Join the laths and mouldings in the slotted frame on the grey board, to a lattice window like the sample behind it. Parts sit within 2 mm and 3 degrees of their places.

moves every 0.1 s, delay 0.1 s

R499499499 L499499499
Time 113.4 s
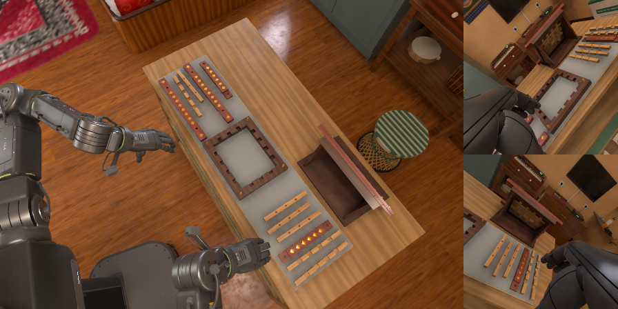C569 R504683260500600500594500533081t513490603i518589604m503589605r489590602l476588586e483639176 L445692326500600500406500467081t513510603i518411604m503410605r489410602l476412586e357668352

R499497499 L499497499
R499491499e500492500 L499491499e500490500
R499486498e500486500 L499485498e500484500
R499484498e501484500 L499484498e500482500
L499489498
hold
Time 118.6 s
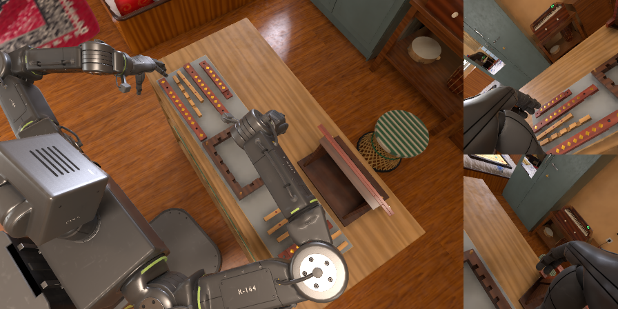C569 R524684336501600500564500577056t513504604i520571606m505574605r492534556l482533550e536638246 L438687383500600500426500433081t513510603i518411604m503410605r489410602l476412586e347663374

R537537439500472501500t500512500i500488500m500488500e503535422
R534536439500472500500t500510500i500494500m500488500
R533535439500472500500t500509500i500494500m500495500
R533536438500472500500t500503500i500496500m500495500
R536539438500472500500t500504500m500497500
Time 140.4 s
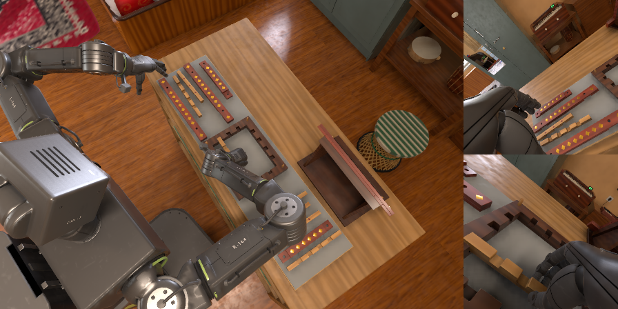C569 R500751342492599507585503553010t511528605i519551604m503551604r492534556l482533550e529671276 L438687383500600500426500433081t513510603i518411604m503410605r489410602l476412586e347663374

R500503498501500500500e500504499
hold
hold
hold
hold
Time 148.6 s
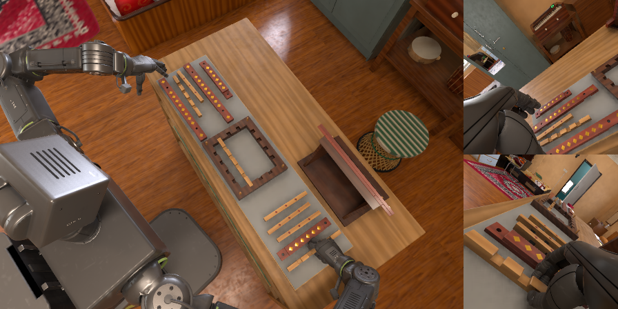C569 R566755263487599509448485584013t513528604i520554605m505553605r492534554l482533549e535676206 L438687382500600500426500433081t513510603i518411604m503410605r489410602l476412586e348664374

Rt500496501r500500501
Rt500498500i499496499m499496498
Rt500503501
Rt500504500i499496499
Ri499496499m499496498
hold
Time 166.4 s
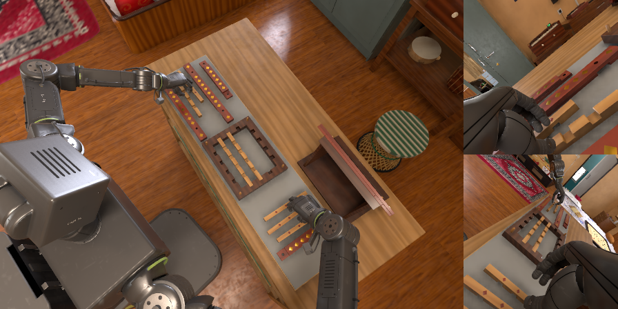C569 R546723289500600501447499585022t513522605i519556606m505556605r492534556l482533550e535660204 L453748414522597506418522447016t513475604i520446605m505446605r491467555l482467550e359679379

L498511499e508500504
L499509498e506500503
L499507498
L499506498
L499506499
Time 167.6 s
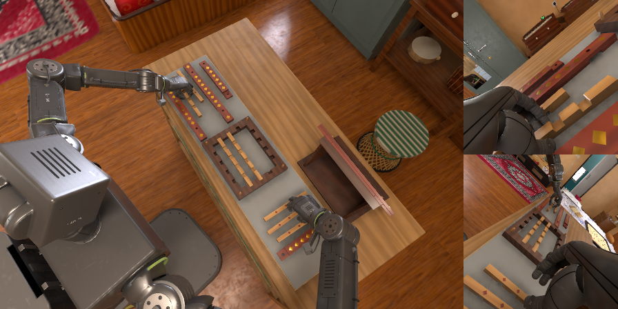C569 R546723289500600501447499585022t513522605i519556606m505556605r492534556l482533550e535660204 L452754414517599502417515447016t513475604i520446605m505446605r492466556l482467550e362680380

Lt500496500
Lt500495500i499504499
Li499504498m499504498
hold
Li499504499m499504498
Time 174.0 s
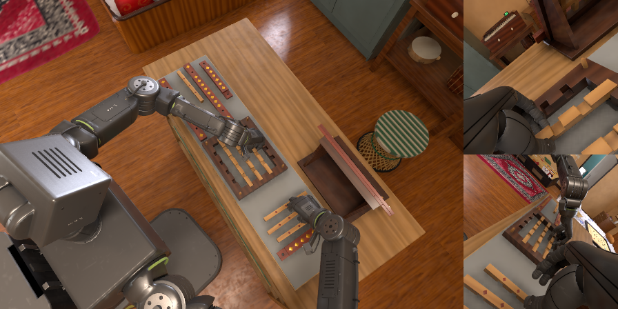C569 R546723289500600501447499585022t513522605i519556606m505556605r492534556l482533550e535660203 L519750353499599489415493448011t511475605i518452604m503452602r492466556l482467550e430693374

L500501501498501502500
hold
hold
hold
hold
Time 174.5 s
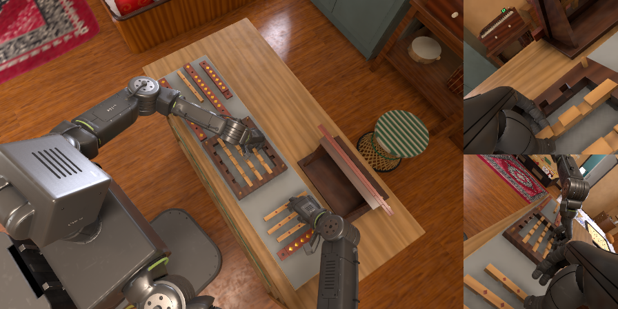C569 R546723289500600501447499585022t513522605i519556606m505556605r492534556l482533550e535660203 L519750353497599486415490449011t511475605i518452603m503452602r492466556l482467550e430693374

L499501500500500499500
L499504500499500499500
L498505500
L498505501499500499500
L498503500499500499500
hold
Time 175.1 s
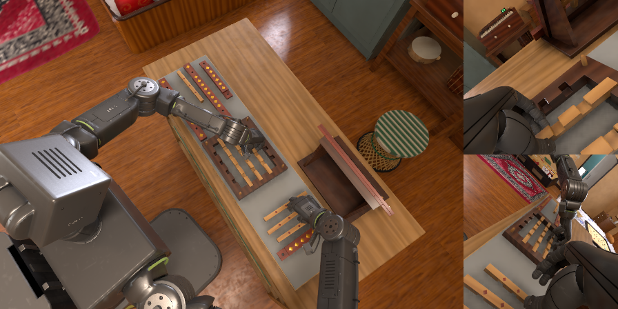C569 R546723289500600501447499585022t513522605i519556606m505556605r492534556l482533550e535660203 L519752353498599485415490449011t511475605i518452603m503452602r492466556l482467550e429693374

L498500500
hold
hold
L497500500t500497500i500501500m500501500
L496499499t499500500i500501500m500501500
Lt500501500i500499500m500499500
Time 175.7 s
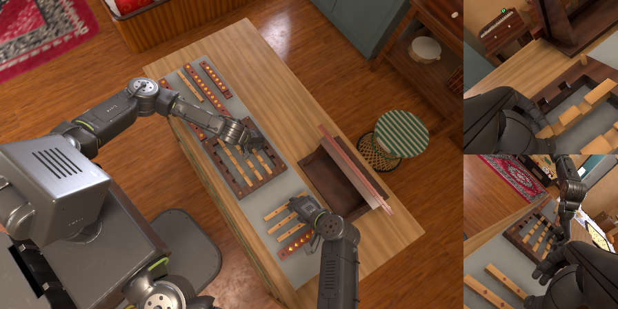C569 R546723289500600501447499585022t513522605i519556606m505556605r492534556l482533550e535660203 L519752353498599485415490449011t512475606i518451604m503452602r492466556l482467550e429694374

L496499498t500502500i500499500m500498500e501497501
L496496498t500503500i500498500m500498500
L497490499501500500500t500504500i500498500m500498500
L498480499504500500500i500498499m500498499
L496471502508499499500i499500499
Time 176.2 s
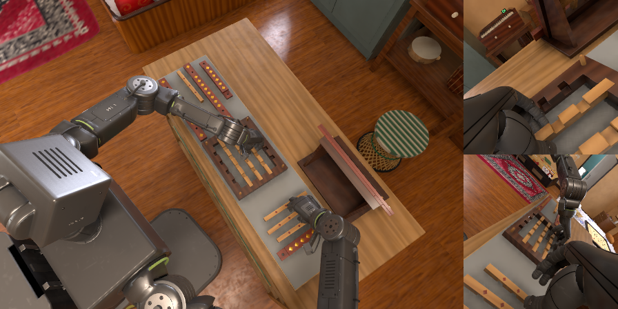C569 R546723289500600501447499585022t513522605i519556606m505556605r492534556l482533550e535660203 L518751352498599485415491449019t511479606i518447604m503447603r492466556l482467550e429693374

L487465515512499498500m500499500
L475466531513498497500t501501499i501499501m501498502
L462476547511498496500t501500499i502498501m502498503e458482525
L452488557507498496500t501499499i502498501e444486525
L446497561504498497500i501498501m501499502e436488522
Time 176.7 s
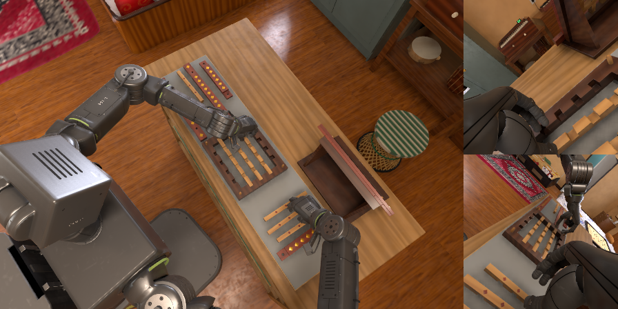C569 R546723289500600501447499585022t513522605i519556606m505556605r492534556l482533550e535660203 L510739363502600501416502446022t512480605i519446604m504445604r492466556l482467550e422687380

L444500561502498497500i501498501m501499501e434488517
L444502560502498497500t500499500
L444503560502498497500
L444503561502498497500
L445502560502498497500
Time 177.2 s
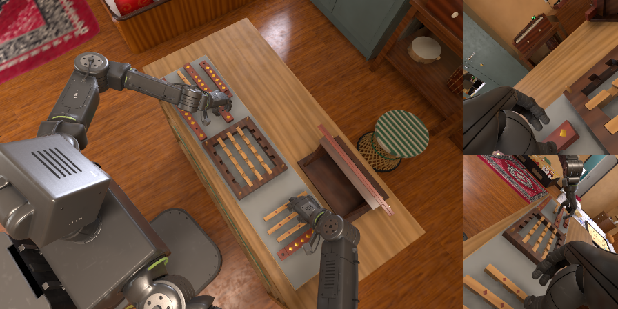C569 R546723289500600501447499585022t513522605i519556606m505556605r492534556l482533550e535660203 L488739389507600505417508444022t512478604i520443605m505444605r492466556l482467550e394682387

L445501560502498497500
L445500559503498497500
L447506557502498495500e460487492
L453513551501498493500e469491492
L466520537500498491500
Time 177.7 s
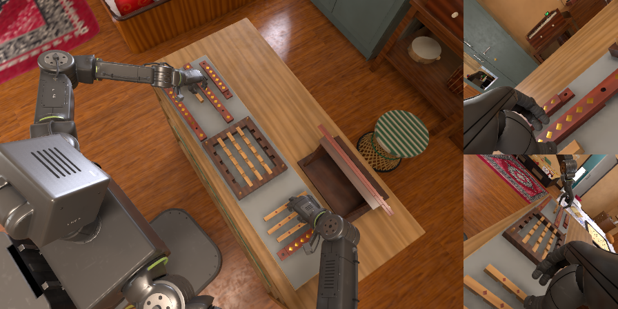C569 R546723289500600501447499585022t513522605i519556606m505556605r492534556l482533550e535660203 L465741414512599507420514442022t512478604i520443605m505444605r492466556l482467550e372676385

L480523522500499491500
L491518509
hold
hold
hold
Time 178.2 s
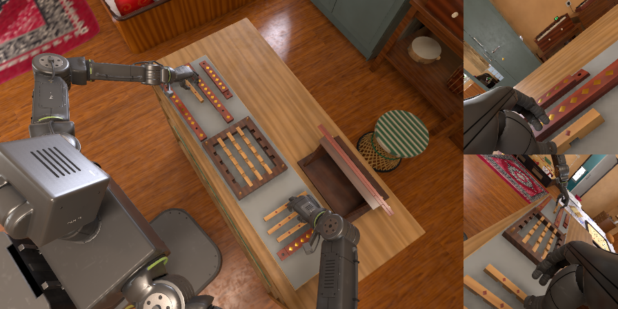C569 R546723289500600501447499585022t513522605i519556606m505556605r492534556l482533550e535660204 L459748422521597507422521442022t512478604i520443605m505444605r492466556l482467550e367677383

hold
hold
hold
L501499498
hold
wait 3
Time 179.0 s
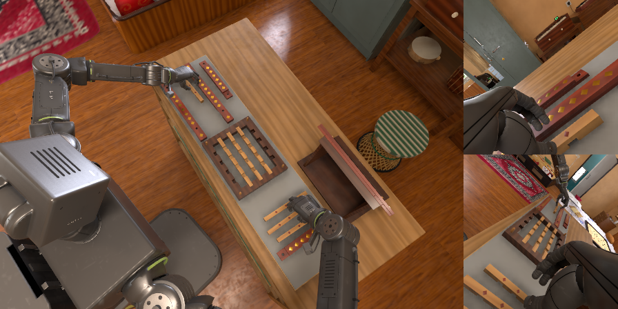C569 R546723289500600501447499585022t513522605i519556606m505556605r492534556l482533550e535660204 L459748421521597508422521441022t512478604i520443605m505444605r492466556l482467550e367678383

L497505499497499502500t500498500i500501500m500501500
L496510499495499505500t501493499i500503499m500503499r500500498l500500499
L496512499t500499500i500501500m500501500r500500499l500500499
L498511499t501495499i500503499m500503499
L499509499499500501500t500501500i500501500m500500501r500500501l500500501
L499507499t500497500m500501500l501500500
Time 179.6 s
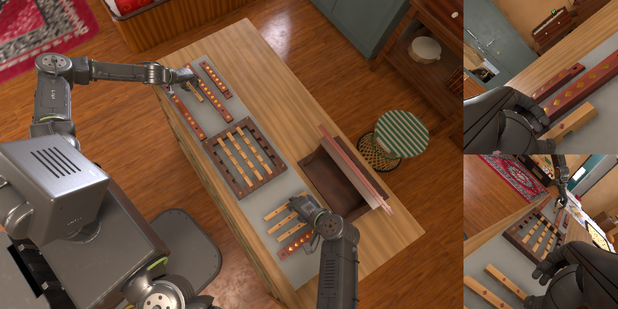C569 R546723289500600501447499585022t513522605i519556606m505556605r492534556l482533550e535660204 L458751421517598503422516440016t513474604i520445605m505446605r492466555l482467549e369678384

L499507500t500502501m500499501
L499506500
L499505500
hold
hold
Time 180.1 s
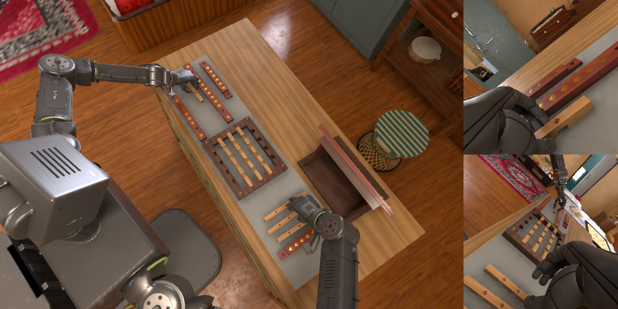C569 R546723289500600501447499585022t513522605i519556606m505556605r492534556l482533550e535660204 L458754421517599503421515440016t513475605i520446605m505446605r492466555l483467550e370679384

Lt499501500
Lt499502500
hold
Lt500494499i499503499m499504498
Li499504499
Li499504499
Lt500496500i499504499
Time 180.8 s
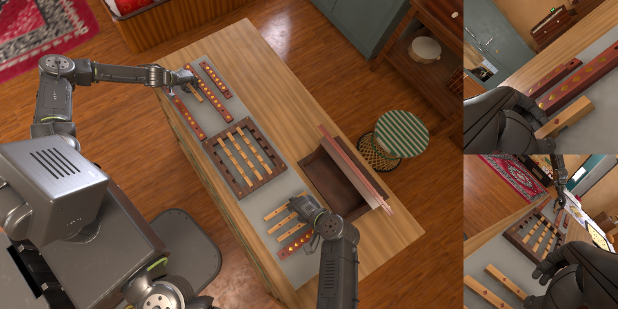C569 R546723289500600501447499585022t513522605i519556606m505556605r492534556l482533550e535660204 L458754421517599503421515440012t513473604i519448604m505448604r492466555l483467550e370679384

Lm500503499
hold
Lt500497499
hold
Lm499503499
hold
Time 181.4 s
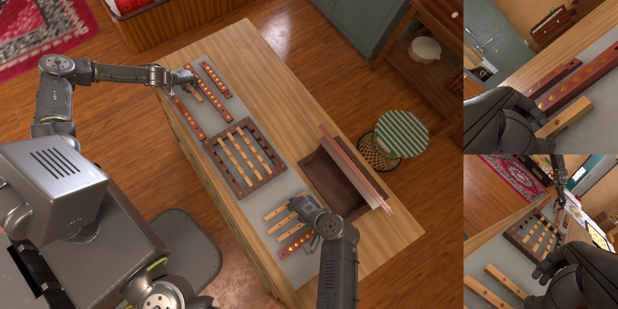C569 R546723289500600501447499585022t513522605i519556606m505556605r492534556l482533550e535660204 L458754421517599503421515440011t513473605i518450604m504449604r492466555l483467550e370679384

hold
L499490500500500503500t500498500
L501477499499501506500
L506458493499506511500
L511449482499513513500t500496499
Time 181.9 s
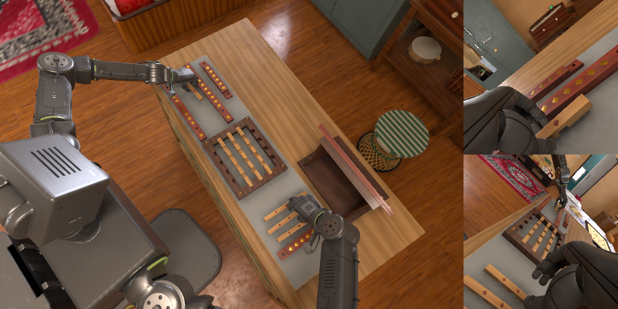C569 R546723289500600501447500585022t513522605i519556606m505556605r492534556l482533550e535660204 L458750422513599502421512440011t513475605i518451604m503451604r492466555l483467550e370677384

L519456465499524512500
L527472450500535508500t499496499m500502499e514486506
L532488442500542504500
L534498441500545501500
L536501440499545500500
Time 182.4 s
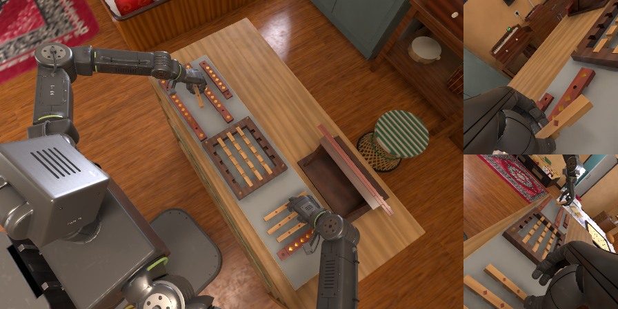C569 R546723289500600501447499585022t513522605i519556606m505556605r492534556l482533550e535660204 L467737405500600501403500477011t512474605i518451604m503451604r492466555l483467550e374670386

L536502439499545500500
L537500436499545500500
L537499435499545499500
L536498434499545499500e551511500
L534498436499545499500e555510497
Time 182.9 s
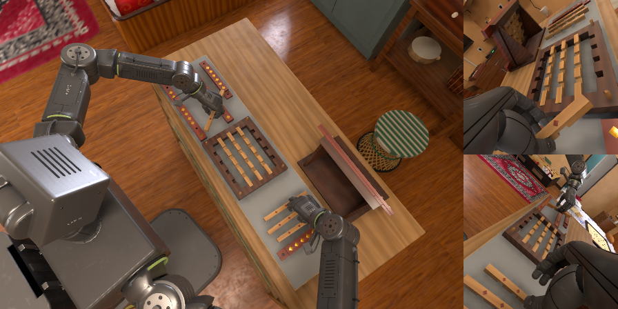C569 R546723289500600501447499585022t513522605i519556606m505556605r492534556l482533550e535660204 L483738380500600500409499540011t512474605i518451604m503451604r492466555l483467550e389674388

L531502440500543499500
L528507447500538499500
L520515462500527499500
L512520478501516498500
L505516491
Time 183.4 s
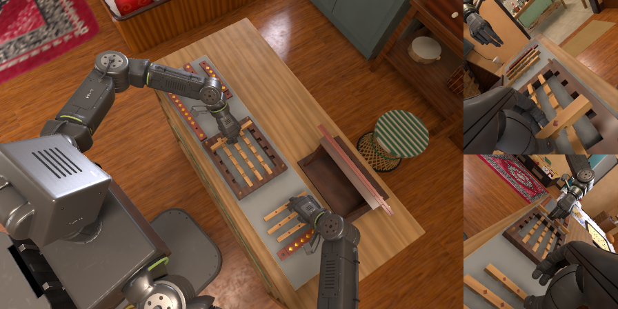C569 R546723289500600501447499585022t513522605i519556606m505556605r492534556l482533550e535660203 L495741358500600500442500582011t512474605i518451604m503451604r492466555l483467550e410679386

hold
hold
L499500500500500500500
hold
hold
hold
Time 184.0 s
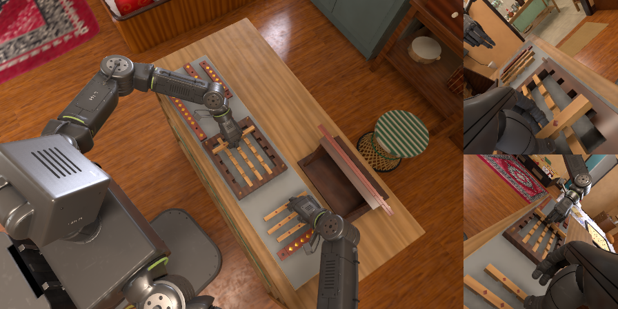C569 R546723289500600501447499585022t513522605i519556606m505556605r492534556l482533550e535660203 L496744357502600501445500584011t512474605i518451604m503451604r492466555l483467550e413682385

hold
hold
L498499501
hold
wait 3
L499500499502501497500
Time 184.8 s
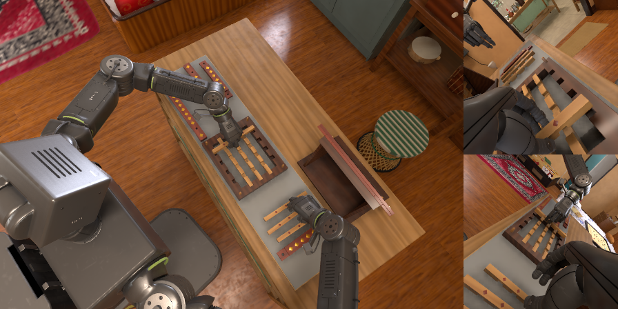C569 R546723289500600501447499585022t513522605i519556606m505556605r492534556l482533550e535660203 L496744357502600501445500584011t512474605i518451604m503451604r492466555l483467550e413682385

L501501499503501494500
L501502499504501491500
L501503499504501490500
L500504500504501492500
L500505500
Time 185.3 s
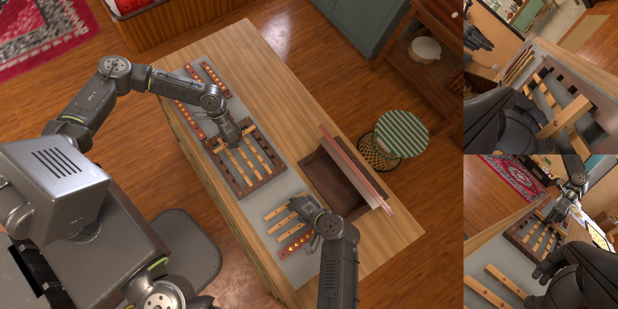C569 R546723289500600501447499585022t513522605i519556606m505556605r492534556l482533550e535660203 L497745357511599505447501585011t512474605i518451604m503451604r492466555l483467550e411683385

L499504501
L498503501
L498502502e500497501
L497502502501500500500e501497501
L499501501502500500500
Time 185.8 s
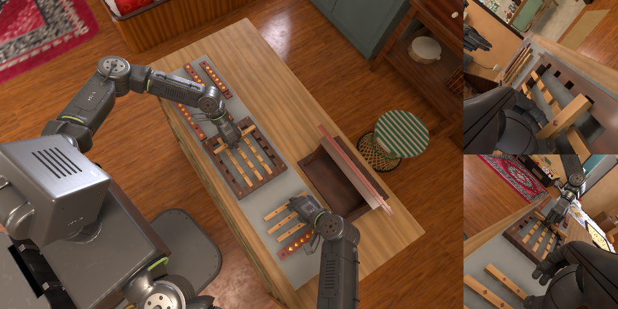C569 R546723289500600501447499585022t513522605i519556606m505556605r492534556l482533550e535660203 L497747358514599507447501585011t512474605i518451604m503451604r492466555l483467550e410683385

L500501498503500500500
hold
hold
hold
hold
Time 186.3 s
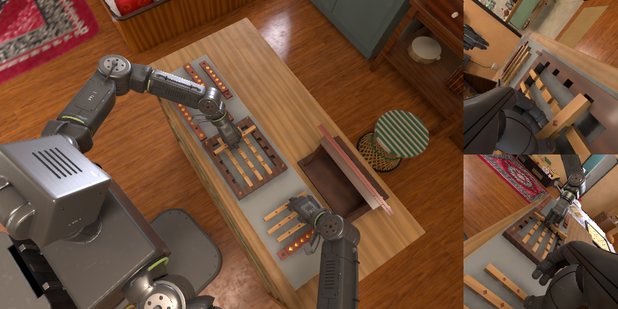C569 R546723289500600501447499585022t513522605i519556606m505556605r492534556l482533550e535660203 L497747358514599510447499585011t512474605i518451604m503451603r492466555l483467550e410682385

L497502498498502504500
L497505496496504506500
L497506496495503507500
L499505498496501506500
L498503500497499505500
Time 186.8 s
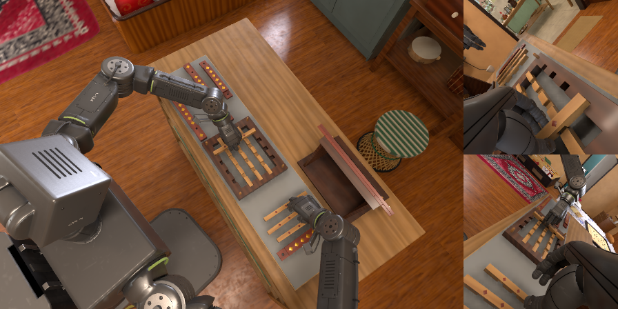C569 R546723289500600501447499585022t513522605i519556606m505556605r492534556l482533550e535660203 L496749357508600506450499586011t511474605i518451604m503451603r492466555l483467550e412683384

L498501501498497503500
L497500502499496502500
L497500502500496501500
L498500501501498501500
L500501500502500502500
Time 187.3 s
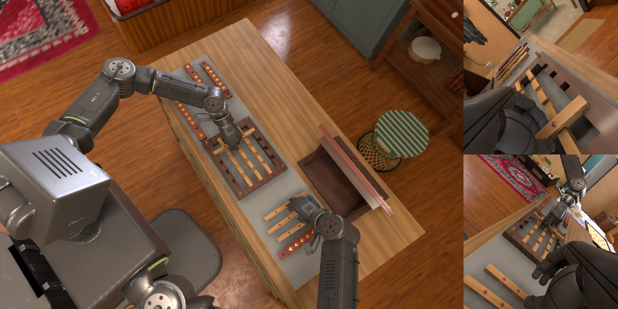C569 R546723289500600501447499585022t513522605i519556606m505556605r492534556l482533550e535660203 L496750357503600503446499584011t511474605i518450604m503451603r492466555l483467550e413684384

hold
L500500500501501501500
hold
hold
L499501499502500501500
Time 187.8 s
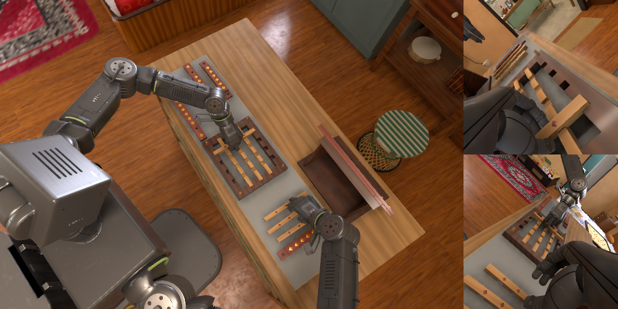C569 R546723289500600501447499585022t513522605i519556606m505556605r492534556l482533550e535660203 L496750357502600505447497585011t511474605i518450604m503451603r492466555l483467550e415683384

L499502499503500502500
L499504499503500503500
L499505500
L499504501
hold
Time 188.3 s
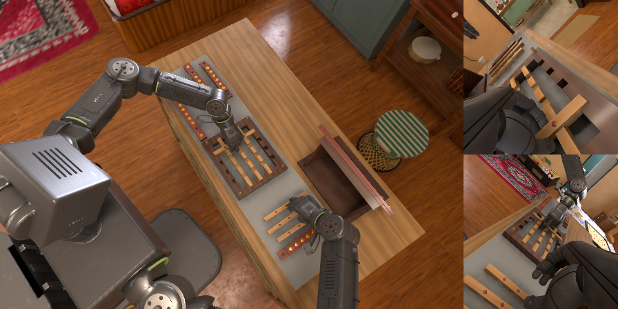C569 R546723289500600501447499585022t513522605i519556606m505556605r492534556l482533550e535660203 L496751357499600508447492585011t511474605i518450604m503451603r492466555l483467550e416683383

hold
hold
L498499499500500499500
L497499499
L498499500500500498500
L499500500
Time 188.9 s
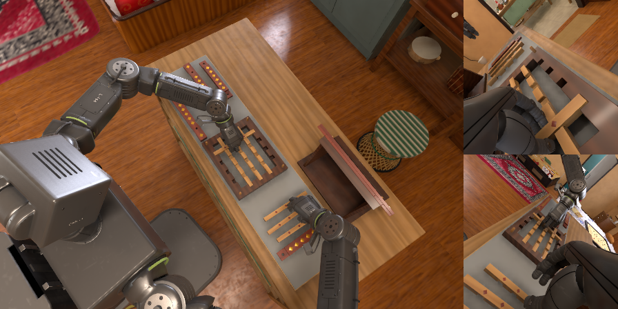C569 R546723289500600501447499585022t513522605i519556606m505556605r492534556l482533550e535660203 L496752357499600508447493585011t511474605i518450604m503451603r492466555l483467550e416683383

hold
hold
L499500500
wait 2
L499498501t500498500i500501500m500501500
L498497501t499500500i500500501m500501500
L498497502t500501500i500499500m500499500
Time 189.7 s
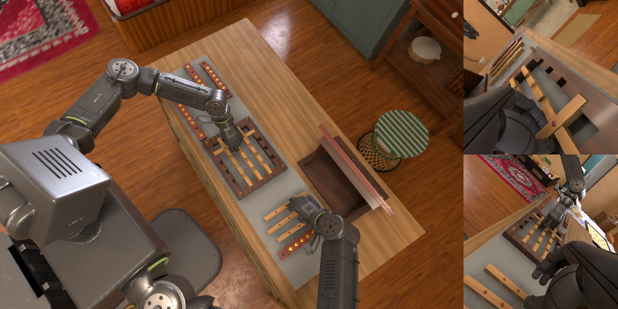C569 R546723289500600501447499585022t513522605i519556606m505556605r492534556l482533550e535660203 L496752357500600508447493585012t511474605i518450604m503450604r492466555l483467550e416684383

L498497502t500502500i500499500m500498500
L498494502t500503499i500498499m500498499
L498490501t500504500i500498500m500498500
L499484500499501500500i500498500m500498500
L498476501497499500500i500498500
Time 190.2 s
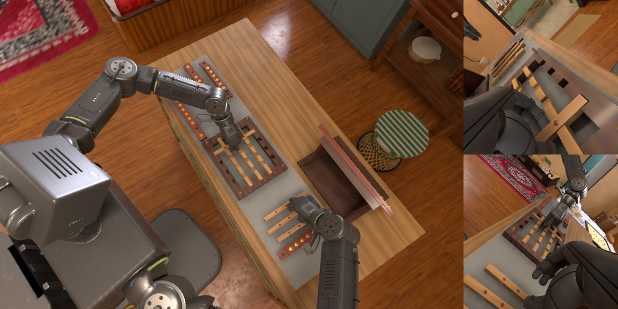C569 R546723289500600501447499585022t513522605i519556606m505556605r492534556l482533550e535660203 L496750358500600508447493585018t511478605i519447604m503447604r492466555l483467550e415683384

L495464510495493500500t501502500e488484507
L490456523494485500500t501500499i501499500m501499500e477480510
L485459540494475500500i501499501m502498501e466479511
L481468552496467499500t501499500e459481510
L480476560498461499500e458482508
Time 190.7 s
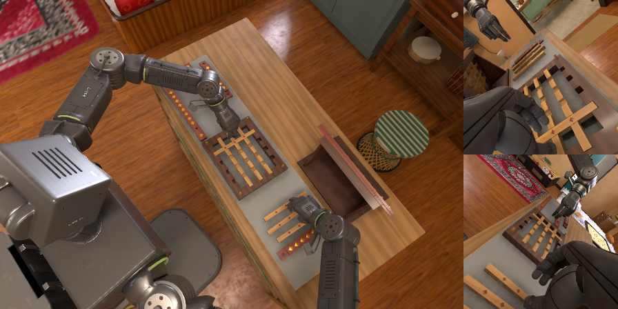C569 R546723289500600501447499585022t513522605i519556606m505556605r492534556l482533550e535660203 L493735366500600502432499573022t512479604i519444605m505445605r492466555l483467550e408676387

L480482563499459500500i500499500e460485505
L481485563500459500500e467485503
R499501500 L481487561500459500500
R498508503499500500500 L481487560500459500500
R496517507498500501500 L481487560501459500500
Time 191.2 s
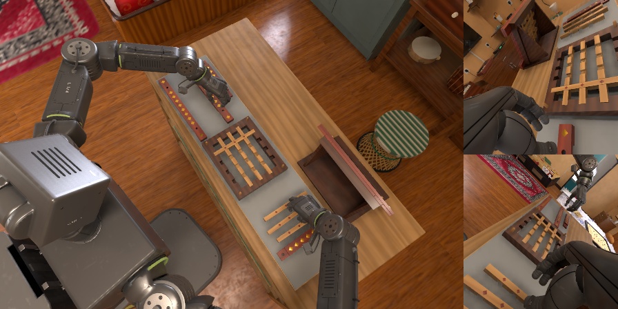C569 R546723289500600501447499585022t513522605i519556606m505556605r492534556l482533550e535660203 L485728392500600500403500523022t512478605i519443605m505444605r492466555l483467550e392670389

R493530512498500502500 L481487561501459500500
R490540516498500503500 L480488561501459500500
R488547517498500503500e510513530 L481490557501461500500
R487547516498500503500 L482490551501464500500e497492500
R489539512 L486492541501472500500
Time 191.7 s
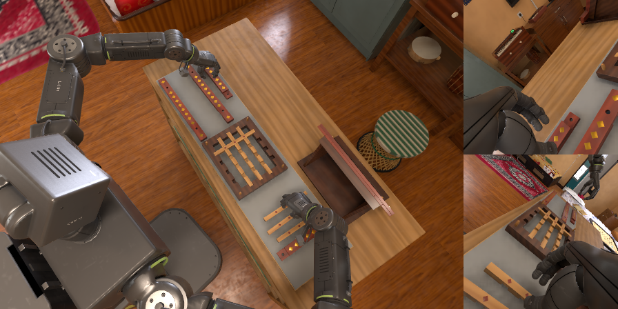C569 R543738295496600497447500585022t513522605i519556606m505556605r492534556l482533550e538664211 L477723417500600499406500466022t512478605i519443605m505444605r492466555l483467550e385666389

R492529508499500501500 L489493531501479500500
R495517504 L493496517
L497497507501494500500
hold
hold
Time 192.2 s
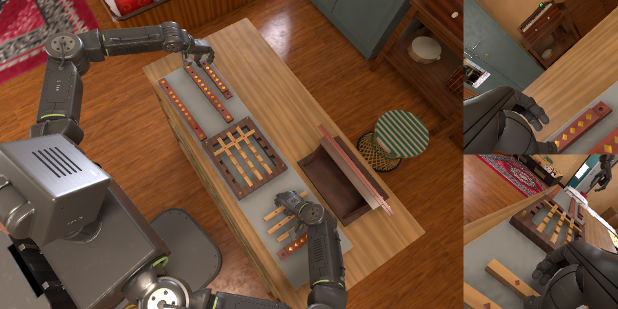C569 R540748298495600496447501585022t513522605i519556606m505556605r492534556l482533550e540668219 L474721428500600500417500444022t512478605i519443605m505444605r492466555l483467550e384664389

hold
L499500499
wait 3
L500500498
hold
hold
L499499499
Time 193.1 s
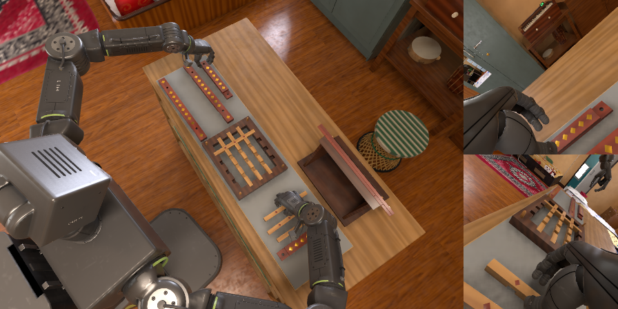C569 R540748298495600496447501585022t513522605i519556606m505556605r492534556l482533550e540668219 L474721427500600500417500444022t512478605i519443605m505444605r492466555l483467550e385664389

hold
R499500500
R499506501
R499512502
R499515501
R499513501
R499510500501500500500
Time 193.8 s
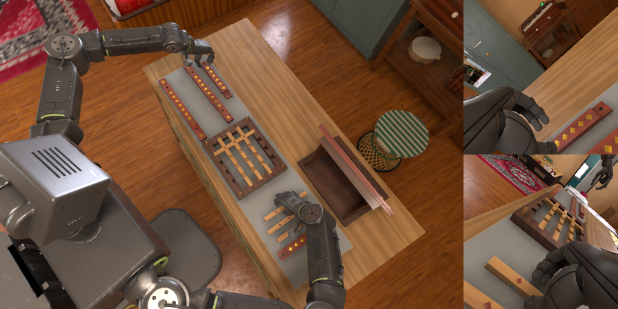C569 R540751298494600496447501585022t513522605i519556606m505556605r492534556l482533550e540670220 L474721427500600500417500444022t512478605i519443605m505444605r492466555l483467550e384664389

R500508499
R500505499
R499502499500500500500
hold
hold
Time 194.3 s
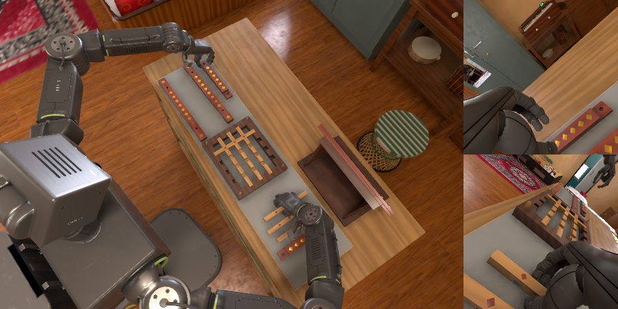C569 R540754298494600497447500585022t513522605i519556606m505556605r492534556l482533550e540672221 L474721427500600500417500444022t512478605i519443605m505444605r492466555l483467550e384664389

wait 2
Rt500505500i499498500m499498500
Rt500507499i499496499m499496498
Rt500507499i499496499
Rt501508499i500496499m499496499
Rt501507499i500496499m499496498
